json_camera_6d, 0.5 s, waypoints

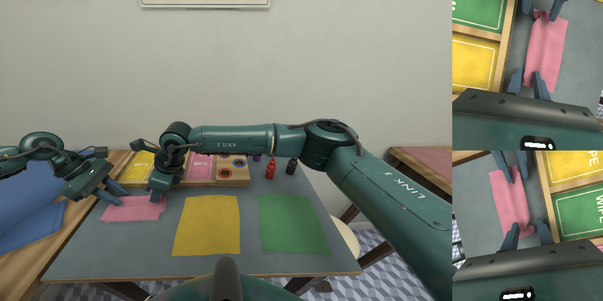R -202 123 441, -46 71 53, -1 -60 80, 35. L -317 139 449, 46 71 54, 0 60 -80, 24. Base. Head 0 37. Camera 400, 0 -80 -60
{"right": {"position": [-0.202, 0.123, 0.441], "rotation": [-0.887, -0.366, -0.281, -0.008, -0.597, 0.802], "gripper": 0.035}, "left": {"position": [-0.317, 0.139, 0.449], "rotation": [0.888, -0.369, -0.275, 0.004, 0.603, -0.797], "gripper": 0.024}, "base": [0.000, 0.000, 0.000], "head": [0.000, 0.649]}

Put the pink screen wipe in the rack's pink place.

{"right": {"position": [-0.202, 0.137, 0.453], "rotation": [-0.887, -0.366, -0.281, -0.007, -0.598, 0.802], "gripper": 0.035}, "left": {"position": [-0.317, 0.140, 0.450], "rotation": [0.888, -0.369, -0.274, 0.004, 0.603, -0.798], "gripper": 0.024}, "base": [0.000, 0.000, 0.000], "head": [0.000, 0.650]}
